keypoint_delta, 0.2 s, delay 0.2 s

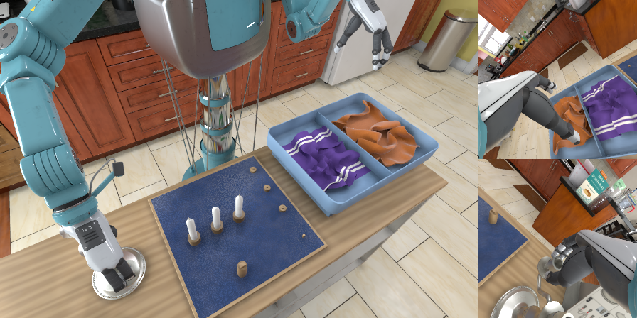R -220 528 181, -1 100 1, 52 1 -85, 33, tips 15 23 124, 24 70 125, 6 71 125. L 316 341 659, 0 100 0, -70 0 72, 96, tips 15 12 123, 21 -106 124, 4 -106 125. Base. Camera 713, 1 75 66, 100 -2 0

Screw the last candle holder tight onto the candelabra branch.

R496498497506501464497500534t504537486i498482494m499482493 L500500500
